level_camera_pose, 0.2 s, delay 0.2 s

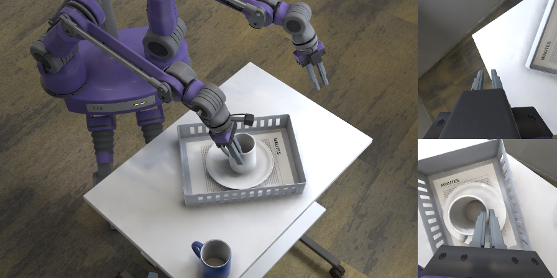R 58 1357 977, 35 93 -9, -26 1 -97, 7. L 304 1299 1206, 37 91 -17, -86 26 -44, 17. Camera 2225, -2 79 61, 100 2 0
R515839494535593491474501403007 L576825552537591483414526456017

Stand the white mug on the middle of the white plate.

R514840494535593491474501403000
